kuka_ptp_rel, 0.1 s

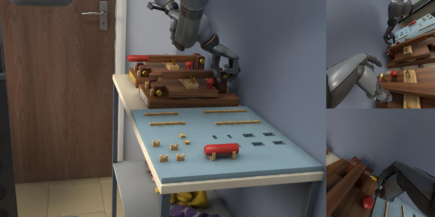R joints 70 43 -103 90 25 -56 109, 650 -103 907, 10 -2 -99, 98 -18 10, 17, tips 17 30 123, 25 64 125, 6 64 125, -13 40 66. L joints 51 59 -53 73 119 -52 -63, 652 234 979, 8 -19 -98, -38 90 -21, 56, tips 17 3 124, 28 -95 125, 6 -44 75, -13 -41 66. Torso joints 767. Base. Camera -91 -1167 1246, 41 85 -34, 91 -41 6

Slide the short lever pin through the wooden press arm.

R: PTP_REL {A1 0.03, A2 -0.29, A3 0.07, A4 -0.28, A5 0.14, A6 -0.03, A7 -0.09}
R: GRIP(16.7)
L: GRIP(55.8)
